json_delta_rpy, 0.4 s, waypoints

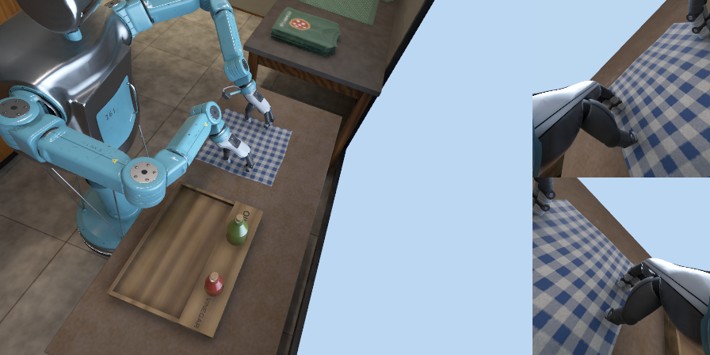R 551 -20 15, 0 0 -100, 99 -13 0, 48, tips 15 16 124, 21 78 125, 4 79 125. L 580 192 15, 0 0 -100, -99 14 0, 48, tips 15 -15 125, 21 -78 125, 4 -78 125. Base. Camera 636 -624 827, 2 58 -82, 97 18 15

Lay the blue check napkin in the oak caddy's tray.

{"right": {"position": {"x": -0.4, "y": 0.1, "z": -3.0}, "rotation": {"roll": 0.0, "pitch": 0.3, "yaw": 0.0}, "grip": 0.19, "thumb": {"thumb_x": 1.0, "thumb_y": 18.6, "thumb_z": -2.5}, "index": {"index_x": 0.0, "index_y": -12.1, "index_z": -1.1}, "middle": {"middle_x": 0.0, "middle_y": -7.7, "middle_z": -1.4}}, "left": {"position": {"x": 0.0, "y": 0.5, "z": -1.9}, "rotation": {"roll": 0.0, "pitch": 0.0, "yaw": 0.1}, "grip": 0.20, "thumb": {"thumb_x": 1.0, "thumb_y": -18.5, "thumb_z": -3.1}, "index": {"index_x": 0.0, "index_y": 12.0, "index_z": -2.1}, "middle": {"middle_x": 0.0, "middle_y": 6.8, "middle_z": -1.1}}, "base": {"forward": 0.0, "left": -0.1, "turn_left": 0.0}}
